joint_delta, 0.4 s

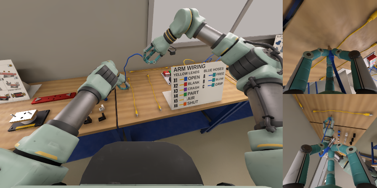R joints 99 27 -77 76 -97 83 45, 624 -29 324, 21 61 -77, -94 33 0, 7, tips 0 -15 146, 6 8 142, -5 8 142. L joints 91 -14 127 40 64 80 -53, 701 123 39, 17 -39 -91, 99 4 16, 7, tips 0 14 144, 8 -5 143, -9 -6 142. Torso joints 390. Base. Head 0 46. Camera 109 -1 576, 69 0 -72, 0 -100 0

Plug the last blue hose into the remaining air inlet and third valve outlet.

R468498495541469452570499t500523487i483485485m517485485 L544482492575471530460511t500475484i473517476m524519478 B500500500
